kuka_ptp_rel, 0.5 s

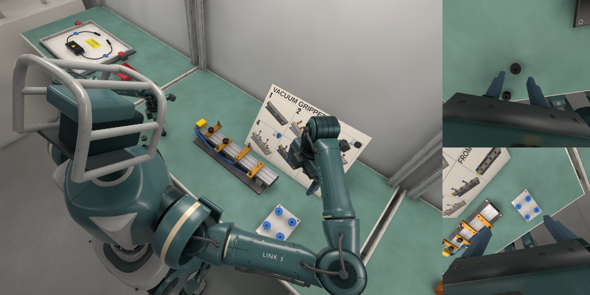R joints 118 71 -95 109 -74 107 -107, 387 -350 276, 0 0 -100, -55 -83 0, 110. L joints 88 69 -100 119 -96 80 20, 381 294 62, 0 -1 -100, -50 -86 1, 46. Torso joints 419. Base. Camera -68 -392 923, 48 36 -80, 60 -80 0

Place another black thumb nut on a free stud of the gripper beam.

R: PTP_REL {A1 -0.02, A2 -0.02, A3 -0.01, A4 -0.05, A5 -0.01, A6 -0.01, A7 -0.03}
L: PTP_REL {A1 -2.65, A2 -1.13, A3 -0.99, A4 -1.90, A5 -2.23, A6 -2.74, A7 -0.26}
